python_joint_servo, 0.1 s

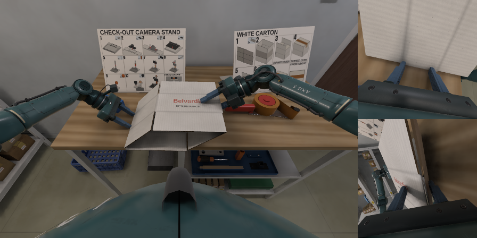R joints 67 43 -74 79 -56 61 -161, 530 -111 961, 0 81 -59, -2 -59 -81, 57. L joints 62 44 -75 64 116 -68 -85, 541 216 866, 0 -65 -76, -100 1 -1, 60. Torso joints 425. Base. Head 0 48. Camera 108 0 1351, 67 0 -74, 0 -100 0
right.servo_j([1.162, 0.758, -1.295, 1.374, -0.980, 1.066, -2.811])
right.gripper.move(0.057)
left.servo_j([1.086, 0.771, -1.310, 1.125, 2.027, -1.184, -1.476])
left.gripper.move(0.060)
torso.move(0.425)
base.move(0.000, 0.000, 0.000)
head.move(0.002, 0.839)

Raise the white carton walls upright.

right.servo_j([1.176, 0.748, -1.299, 1.383, -0.991, 1.062, -2.785])
right.gripper.move(0.056)
left.servo_j([1.084, 0.769, -1.311, 1.124, 2.025, -1.179, -1.477])
